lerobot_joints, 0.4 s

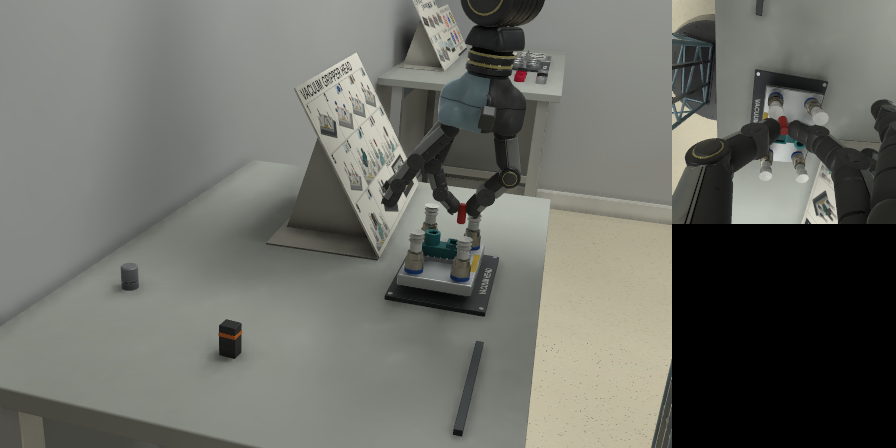R joints 1 82 25 142 30 -52 -34, 286 150 152, 7 2 -100, 96 25 7, 6, tips 0 -15 175, 30 99 174, 0 13 177, -30 103 173. Torso joints 911. Base. Camera 49 1141 488, 37 -86 -35, -91 -41 5
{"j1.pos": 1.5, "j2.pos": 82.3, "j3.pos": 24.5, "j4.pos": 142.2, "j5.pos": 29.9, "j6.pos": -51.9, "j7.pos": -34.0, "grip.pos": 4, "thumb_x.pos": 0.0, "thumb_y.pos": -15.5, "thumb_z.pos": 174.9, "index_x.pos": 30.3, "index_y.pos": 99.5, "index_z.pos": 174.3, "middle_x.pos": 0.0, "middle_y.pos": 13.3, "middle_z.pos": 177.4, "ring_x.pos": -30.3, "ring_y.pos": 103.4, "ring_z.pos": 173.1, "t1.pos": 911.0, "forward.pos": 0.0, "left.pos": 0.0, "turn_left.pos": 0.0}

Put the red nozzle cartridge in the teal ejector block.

{"j1.pos": 7.6, "j2.pos": 79.1, "j3.pos": 18.9, "j4.pos": 138.4, "j5.pos": 25.3, "j6.pos": -43.5, "j7.pos": -38.7, "grip.pos": 0, "thumb_x.pos": 0.0, "thumb_y.pos": -0.6, "thumb_z.pos": 168.0, "index_x.pos": 30.3, "index_y.pos": 95.0, "index_z.pos": 176.1, "middle_x.pos": 0.0, "middle_y.pos": -9.8, "middle_z.pos": 166.3, "ring_x.pos": -30.3, "ring_y.pos": 108.5, "ring_z.pos": 169.2, "t1.pos": 909.5, "forward.pos": 0.0, "left.pos": 0.0, "turn_left.pos": 0.0}
